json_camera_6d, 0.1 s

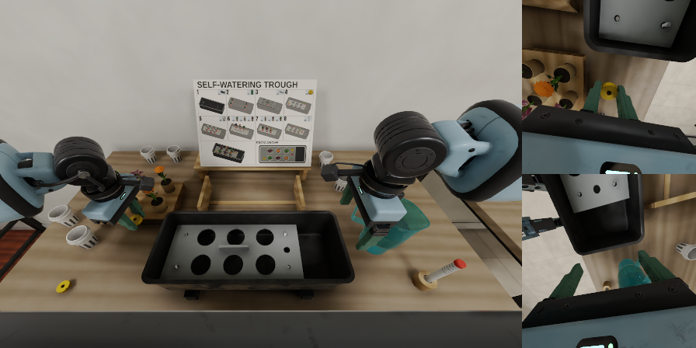R 203 103 415, 0 70 72, 0 -72 70, 99. L -329 120 497, 0 69 72, -11 72 -69, 27. Base. Head 0 46. Camera 1411, 0 -70 -72
{"right": {"position": [0.203, 0.103, 0.415], "rotation": [-1.000, 0.003, -0.001, -0.003, -0.719, 0.695], "gripper": 0.099}, "left": {"position": [-0.329, 0.120, 0.497], "rotation": [0.994, 0.076, -0.072, -0.105, 0.717, -0.689], "gripper": 0.027}, "base": [0.000, 0.000, 0.000], "head": [-0.001, 0.799]}

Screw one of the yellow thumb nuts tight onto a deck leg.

{"right": {"position": [0.203, 0.103, 0.416], "rotation": [-1.000, 0.002, -0.002, -0.003, -0.718, 0.696], "gripper": 0.100}, "left": {"position": [-0.282, 0.118, 0.495], "rotation": [0.991, 0.094, -0.090, -0.131, 0.710, -0.692], "gripper": 0.000}, "base": [0.000, 0.000, 0.000], "head": [-0.001, 0.799]}
